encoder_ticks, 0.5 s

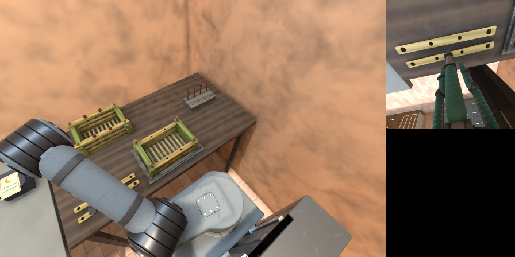R joints -79 53 50 115 -4 18 -10, 392 300 58, -1 0 -100, 52 -85 0, 46. Torso joints 857. Base. Camera -1 125 862, 48 -35 -80, -59 -80 0
1146,2656,2622,3353,1999,2249,1930,46,857,0,0,2048

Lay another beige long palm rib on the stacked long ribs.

1139,2663,2674,3340,2001,2195,1956,46,857,0,0,2048
